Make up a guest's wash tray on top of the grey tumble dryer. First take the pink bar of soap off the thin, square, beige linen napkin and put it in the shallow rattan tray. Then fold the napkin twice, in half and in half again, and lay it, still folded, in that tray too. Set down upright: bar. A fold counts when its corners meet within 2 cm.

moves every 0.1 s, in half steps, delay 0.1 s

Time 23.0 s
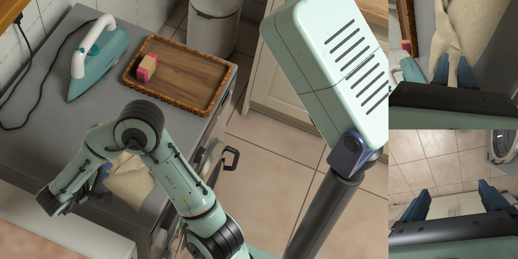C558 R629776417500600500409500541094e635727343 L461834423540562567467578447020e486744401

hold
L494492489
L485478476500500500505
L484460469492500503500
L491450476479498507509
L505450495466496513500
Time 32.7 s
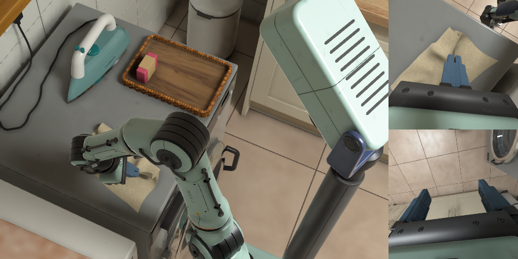C558 R629776417500600500409500541094e635727343 L479829417541588525497528404002e507727383

L497504490523516505500
L498504488527518506500
L496506483533520507500
L496508483537522507500
L495510481537524507500
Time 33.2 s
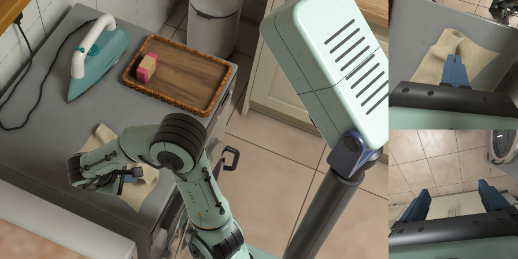C558 R629776417500600500409500541094e635727343 L479830414542582539482550415002e505727383

L495512481537526507500
L493512479537526507500
L493514479537524507500
L491514480535522507500
L492512483533518507500
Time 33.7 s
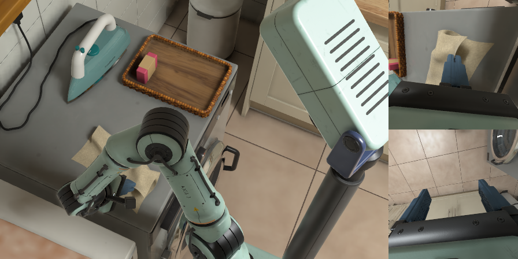C558 R629776417500600500409500541094e635727343 L477832409546571553465569437002e496733390

L494510487525516506500
L496506489520510503500e469520508
L499504494510506501500
hold
hold
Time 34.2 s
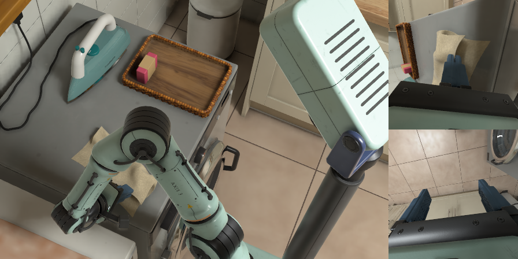C558 R629776417500600500409500541094e635728343 L476834407548565559459576450002e490737392

hold
L497494495
L494488489
L488484482
L487486480
L487496480
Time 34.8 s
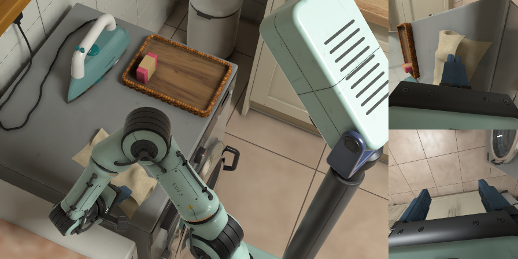C558 R629776417500600500409500541094e635728343 L475832405548565558459576450002e490737391

L486506482
L488514482
L488514484
L494510489
hold
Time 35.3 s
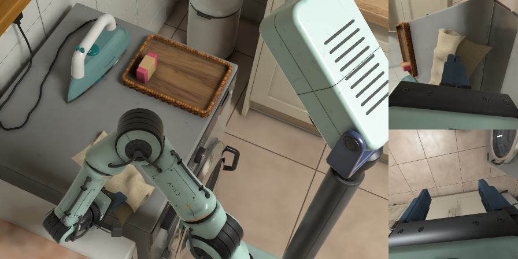C558 R629776417500600500409500541094e635728343 L472833401549565558459576450002e487739392

hold
hold
L502490502497504504500
L501480506495506505500
L503470508493508507500
L505466509491508507500
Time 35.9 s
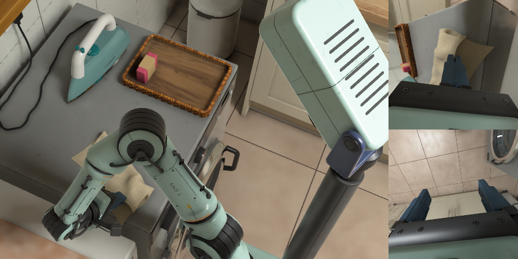C558 R629776417500600500409500541094e635728343 L472831402548568556455574449002e490737391

L505466509491508509500
L505468509491508509500
L505470509490508511500
L503470508488508510500
L503470510488508510500
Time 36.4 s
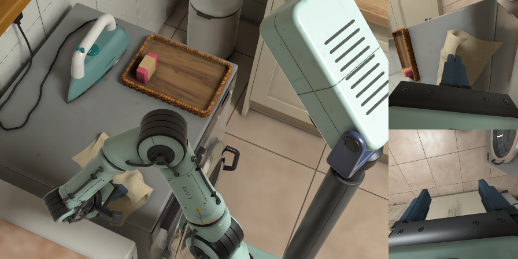C558 R629776417500600500409500541094e635728343 L473825403547574548448567447002e499731387

L501470508488508510500
L501474508490508511500
L501478506493506509500
L501486504495504505500
hold
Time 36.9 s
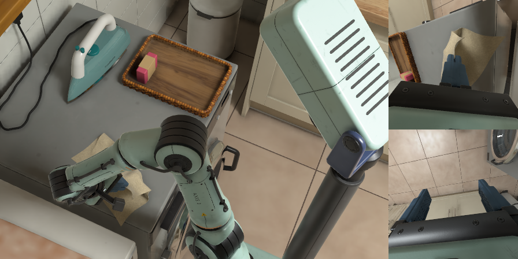C558 R629776417500600500409500541094e635728343 L474819405543581540441559445002e507726381

L500498500
hold
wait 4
L495504495503502496500
L489510492505502493500
L483514489507504491500
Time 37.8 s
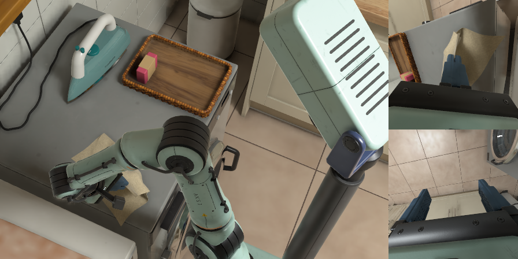C558 R629776417500600500409500541094e635728343 L474818405543581539440559445002e508726381

L483514489510504489500
L484514488509504491500
L486516488509502491500
L486516488507502491500
L485518490507504491500
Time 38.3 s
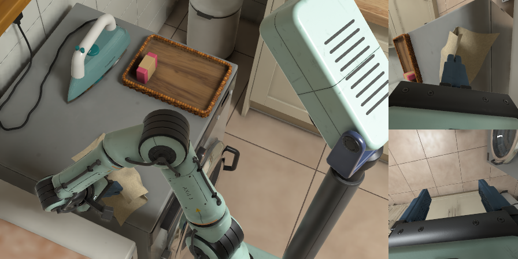C558 R629776417500600500409500541094e635728343 L470821402550575543443566451002e499731387

L487518490507504491500
L487520490507504493500
L489520490507504493500
L489522490505504495500
L491522491505502495500
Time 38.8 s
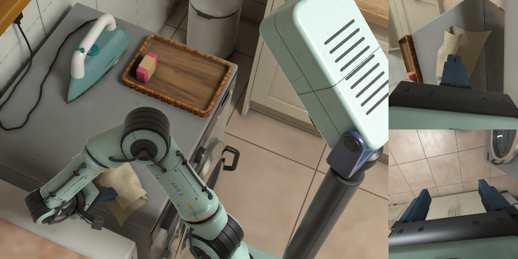C558 R629776417500600500409500541094e635728343 L467826400557569546447573457002e488739393

L496524489503502496500
L497524490503502496500
L500524488
L501524490
L503524490
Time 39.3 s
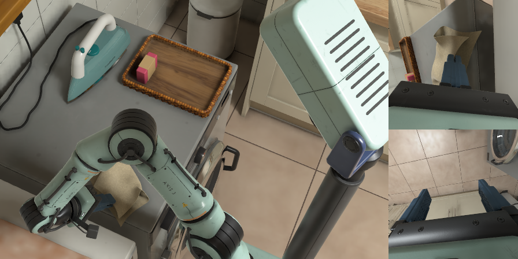C558 R629776417500600500409500541094e635728343 L466831398559566546448575459002e482743394

L503516494
L501508496
hold
hold
hold
L500500500500500500518
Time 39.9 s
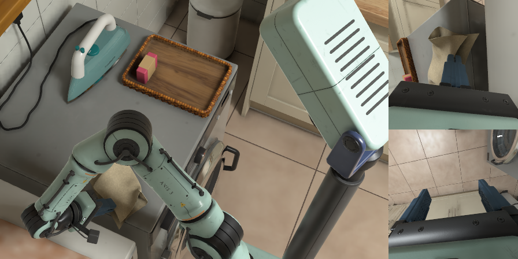C558 R629776417500600500409500541094e635728343 L466834397559566546448575459002e481745395

hold
hold
hold
L495492495
L482480485
L477468480495500505500
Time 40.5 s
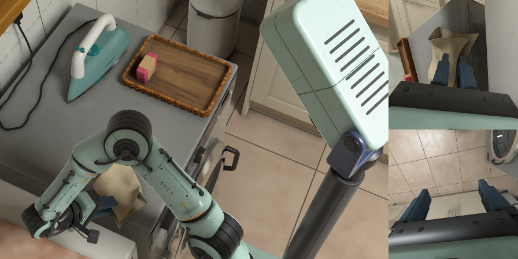C558 R629776417500600500409500541094e635728343 L466833396559566546448575459020e481745394

L480462483488500516500
L495466493480500527503
L510474503475500533500
L519484509473500534500
L522488513470500536500
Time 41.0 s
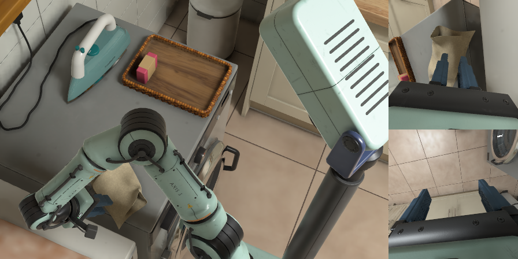C558 R629776417500600500409500541094e635728343 L464826394548580537437561451023e495733389

L524488514470500536504
L524486514470500536500
L522486513470500536500
L522484513472500536500
L522484513473500534503
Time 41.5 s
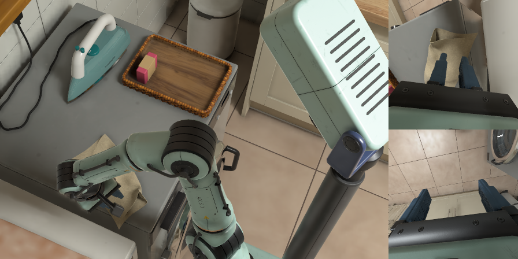C558 R629776417500600500409500541094e635728343 L469824397526595520426533441027e513724376

L521484511473500532500
L517488511476500529500
L513490508483500522500
L509494505490500515500
hold
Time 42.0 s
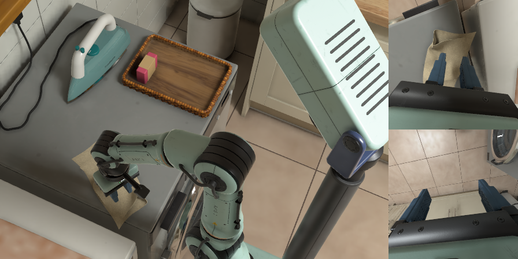C558 R629776417500600500409500541094e635728343 L473821399502600501421503438030e528722370

hold
hold
L500506500500508498500
L502514502501518496496
L502526502501530496500
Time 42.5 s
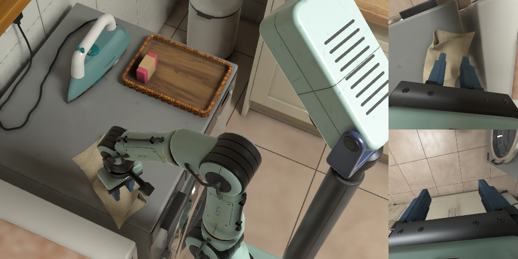C558 R629776417500600500409500541094e635728343 L473821400499600500420499440030e528722369

L501532504501538494500
L501538504503544494500
L503542505503544494496
L504548503503538496500
L504552503500528498500
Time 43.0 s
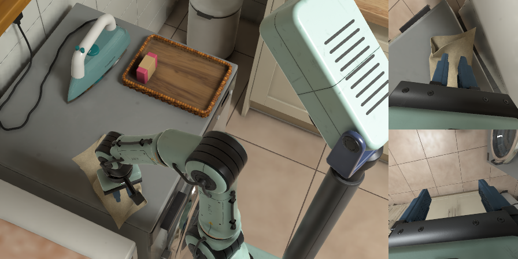C558 R629776417500600500409500541094e635728343 L474829400504600500406504466022e521722371

L500550502500516498500
L500542502
L500526500
hold
L500502500
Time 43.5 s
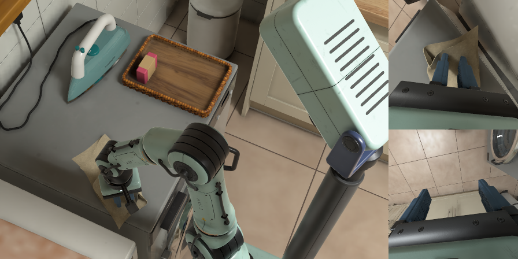C558 R629776417500600500409500541094e635728343 L474838401505600500403505475022e515724376

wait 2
L500502500
hold
L500504500
hold
L500504500
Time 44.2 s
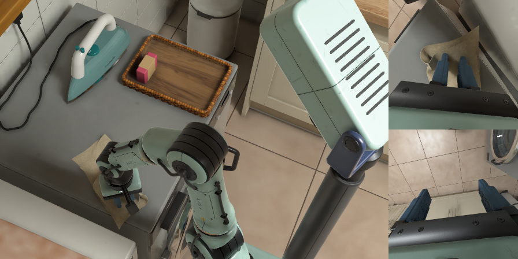C558 R629776417500600500409500541094e635728343 L474838401505600500403505475022e515724376

hold
L500504500
L500502500
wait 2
L502502500500500500508
L504502501
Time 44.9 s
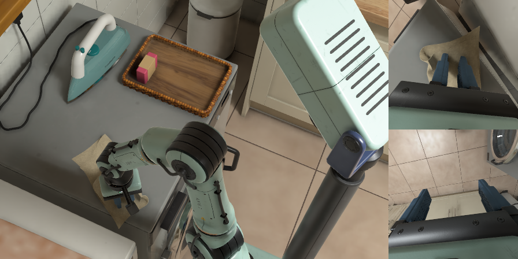C558 R629776417500600500409500541094e635728343 L474839401505600500403505475022e514724376

L508502501500500500508
L512502502
L512502502500500500509
L512502502
L512502504500500500507
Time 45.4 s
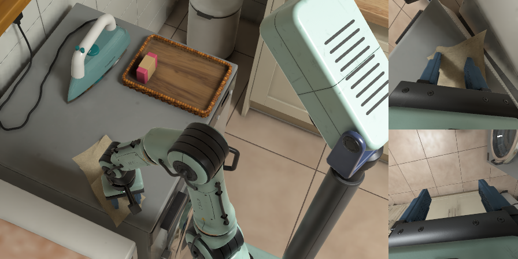C558 R629776417500600500409500541094e635728343 L476839401504600500403504475046e515723375

L512502504
L512502504500500498508
L514502504
L514502504500500498508
L514502502
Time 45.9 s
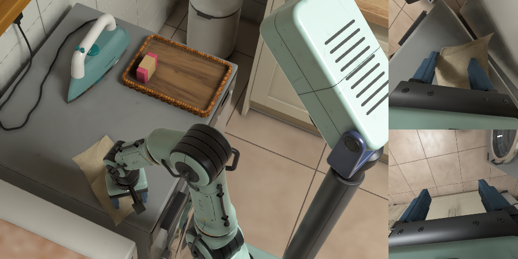C558 R629776417500600500409500541094e635728343 L478838402504600500403504475070e517723374

L512502502
hold
hold
hold
L502480500
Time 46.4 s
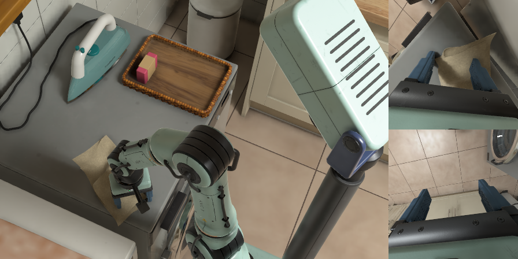C558 R629776417500600500409500541094e635728343 L480838402504600500403504475070e517723374

L500458500500502498497
L493440505502510500496
L486438510502522500500
L477454519502534500500
L472474522500542500500
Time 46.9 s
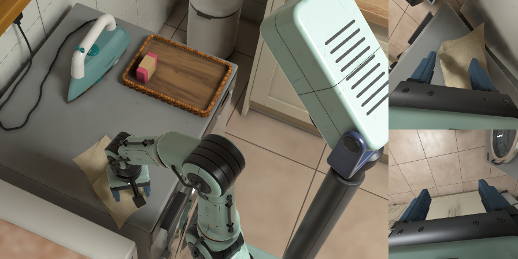C558 R629776417500600500409500541094e635728343 L479829403504600501402504483066e522722369

L468492524500546502500
L470498524502548502497
L470500524502548502500
L468502524502548502500
L468502524502546502500
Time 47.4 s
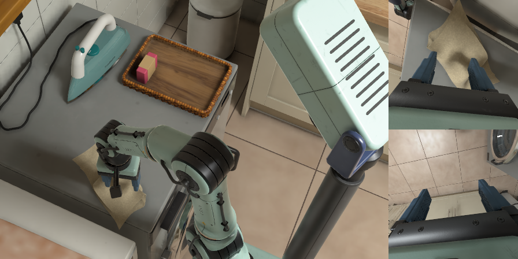C558 R629776417500600500409500541094e635728343 L471827409503600500402503522063e516723371

L468502524502546502496
L470500524502546502500
L470502524502548502500
L470502524502548502500
L470506524502548502497
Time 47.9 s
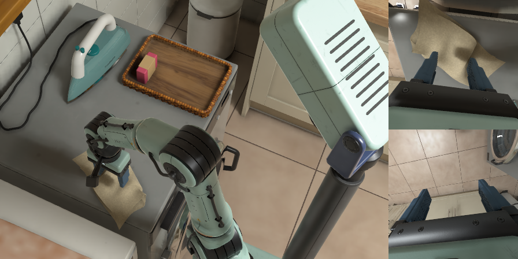C558 R629776417500600500409500541094e635728343 L465827414502600500416501555059e510724375

L471512522500544502500
L475522521500540502500
L482534515500528502500
L489546508502516502500
L496548501
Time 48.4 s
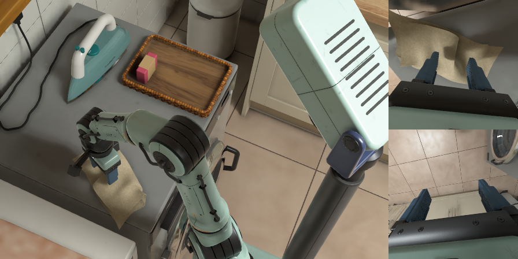C558 R629776417500600500409500541094e635728343 L460832418501600500434501575056e506727382

L500544500500502500500
L500528500
hold
L500504500
hold
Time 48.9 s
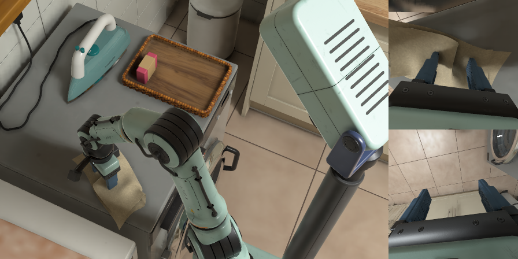C558 R629776417500600500409500541094e635728343 L460838418501600500435501576056e504729386

hold
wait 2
L500502500
L500504500
L500506500
L500506500
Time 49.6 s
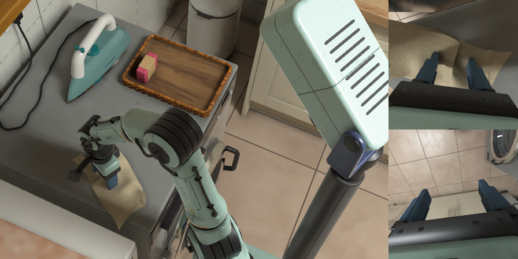C558 R629776417500600500409500541094e635728343 L460839418501600500435500576055e504729387

L500508500
hold
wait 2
L500506500500500498508
L497506504
L495506505500500498516
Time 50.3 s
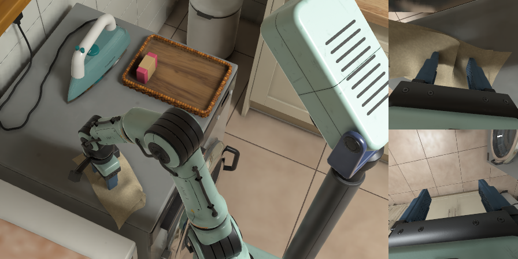C558 R629776417500600500409500541094e635728343 L460839418500600500435500576063e504729387

L493506509
L493506509500500500509
L492504511
L493504509500500500508
L492506511
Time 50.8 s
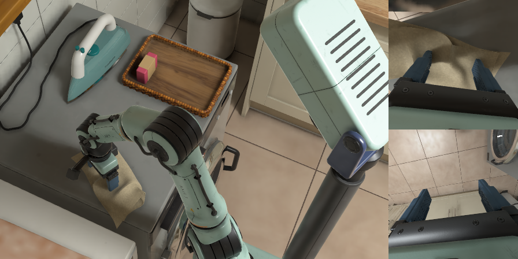C558 R629776417500600500409500541094e635728343 L458839420500600500435500576088e503730388

L493506509
hold
hold
hold
hold
L503504510500496498500
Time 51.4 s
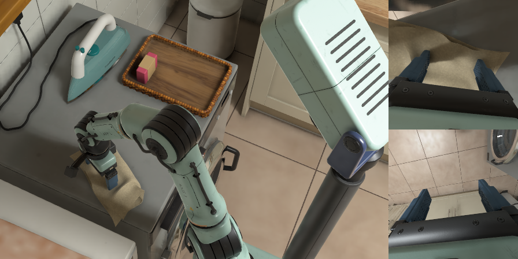C558 R629776417500600500409500541094e635728343 L457839421500600500435500576088e503730389

L508504525500490498500
L514504540500486498500
L519504547500482500500
L519504549500480500500
L521504552500480500500
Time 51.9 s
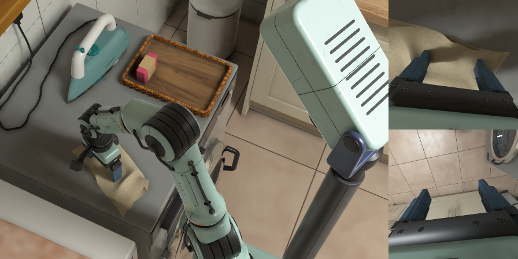C558 R629776417500600500409500541094e635728343 L459839427500600501428500570088e502731391

L518504553500480498500
L520504554500480498500
L519504551500480498500
L521504552500480498500
L519504551500480498500
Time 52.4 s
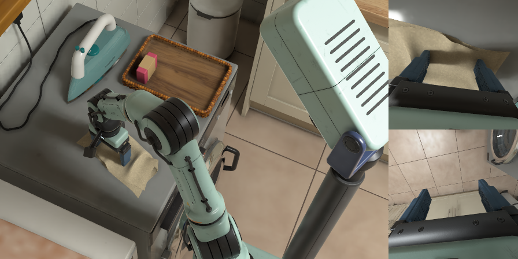C558 R629776417500600500409500541094e635728343 L463839438500600501418500558088e502732395

L519504551500480500500
L519504551498480500500
L521504552498480498500
L521504552500480498500
L521504552500480498500
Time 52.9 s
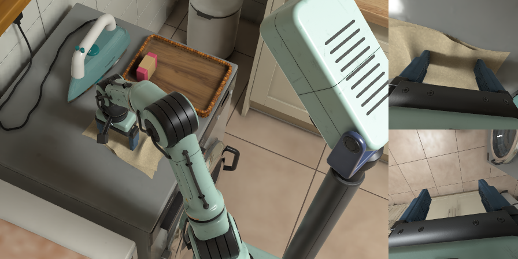C558 R629776417500600500409500541094e635728343 L467839449500600500411500545088e502735400

L519504547500482498500
L518504543500484498500
L512504530500488498500
hold
hold
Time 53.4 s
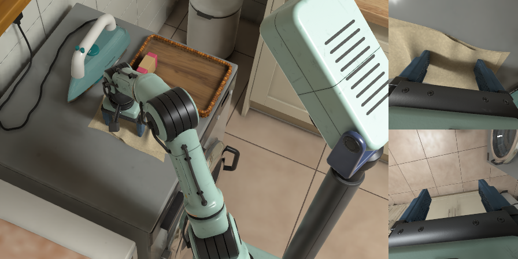C558 R629776417500600500409500541094e635728343 L470839458500600500406500534088e502738405

hold
L504482499
L506460499500498500493
L513436496500492500494
L519430493500484500491
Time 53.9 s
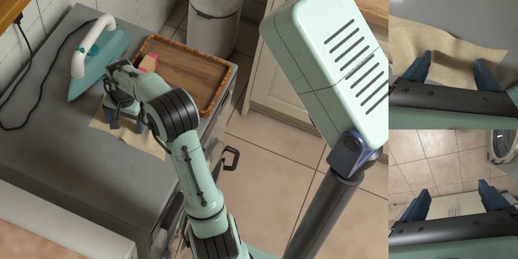C558 R629776417500600500409500541094e635728343 L471833458500600500405500532082e503736403

L530446490500472498500
L536468489498460498493
L540488488498454500500
L540494486498452500493
L542498486500452500500
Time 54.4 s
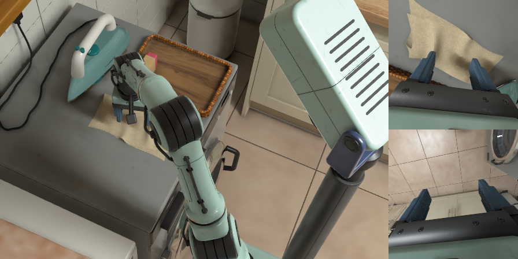C558 R629776417500600500409500541094e635728343 L479826456501600500400501504060e505732395

L540500486500452500492
L540502488500452500500
L540502488498452500493
L540500488498452500500
L540500486500452500493
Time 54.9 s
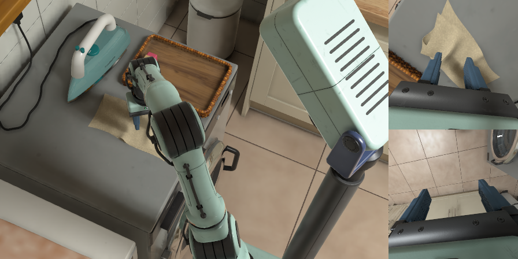C558 R629776417500600500409500541094e635728343 L487826453500600500405500468045e506729391

L540500488500452500500
L540502486500452500492
L540502488500452500500
L540504488500452500496
L538510487500454500500
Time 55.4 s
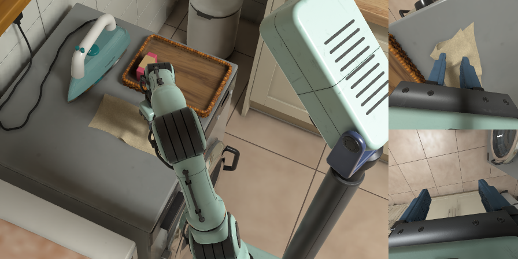C558 R629776417500600500409500541094e635728343 L495826450500600500421500439026e506728388

L536518487498458498500
L528524490500466498500
L520524491500476498500
L511518496500486500500
hold
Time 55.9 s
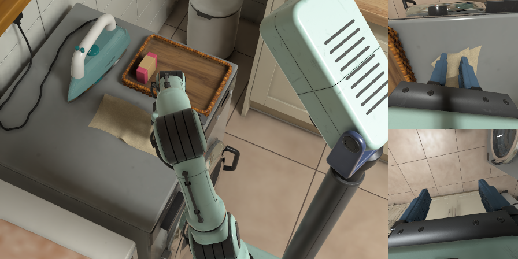C558 R629776417500600500409500541094e635728343 L502831448501600500441500420026e507728387

hold
hold
L500516500498500502500
L502532500
L504544501495500503500
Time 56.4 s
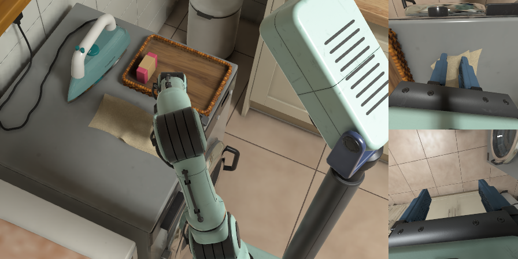C558 R629776417500600500409500541094e635728343 L502833448500600499441499419026e507729389

L504540503495500503500
L502526500
L502512500
hold
hold
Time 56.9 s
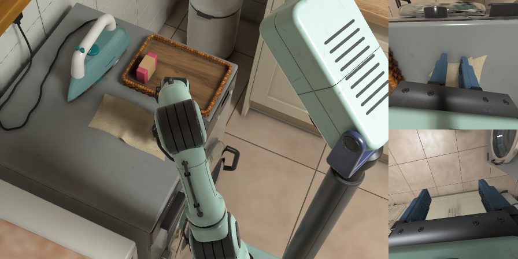C558 R629776417500600500409500541094e635728343 L503839448498600497441497419026e507730394

hold
L500502500
L500504500
hold
L500504500
L500506500
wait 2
L500504500
hold
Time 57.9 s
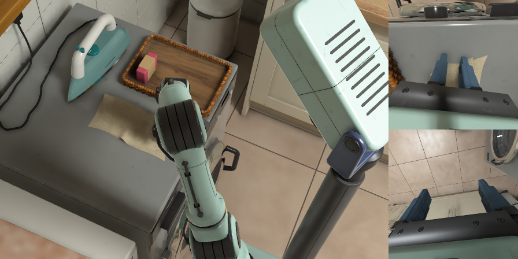C558 R629776417500600500409500541094e635728343 L503839448498600498441497419026e507730394

L500504500500500498500
hold
hold
L500502500
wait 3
L500504500498500502500
L500504498495500503500
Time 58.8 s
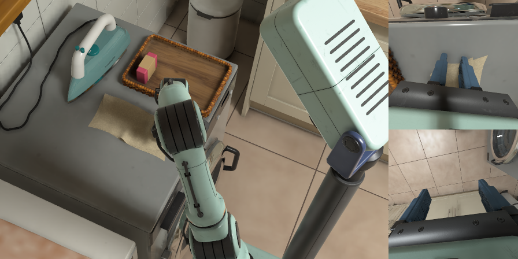C558 R629776417500600500409500541094e635728343 L503839448499600498441498419026e507730393

hold
hold
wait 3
L498504498498500502500
hold
hold
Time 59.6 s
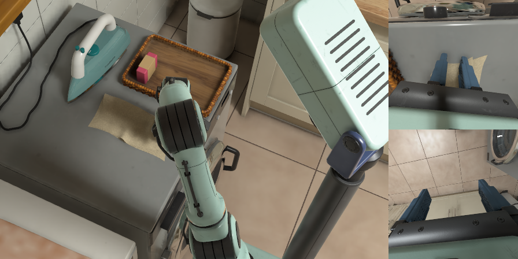C558 R629776417500600500409500541094e635728343 L503839448497600497441496419026e507730394

hold
hold
L500504498496500499500
hold
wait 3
L498504498498500502509
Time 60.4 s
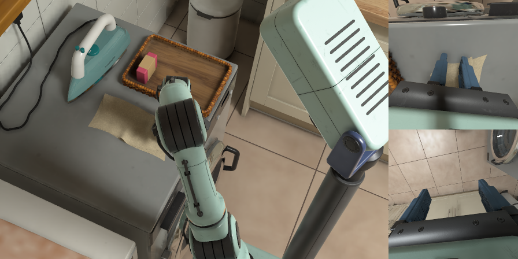C558 R629776417500600500409500541094e635728343 L503839448497600496441495419026e507730394

L497504495
L495504491498500500509
L494504489
L492504487498500500508
L492504487
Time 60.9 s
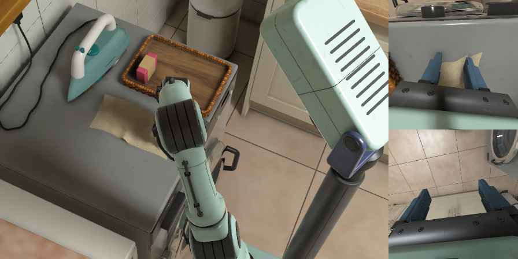C558 R629776417500600500409500541094e635728343 L502838447497600496441495420052e507730393

L492504489
hold
hold
hold
L498498498
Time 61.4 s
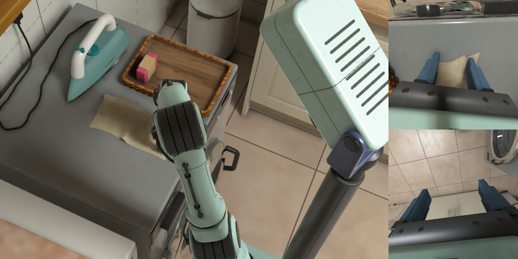C558 R629776417500600500409500541094e635728343 L501838445497600496441495420052e507730392

L500494498498498500490
L502494502500498500500
L505496509502498500478
L506500513502500498500
L506502513502500498500
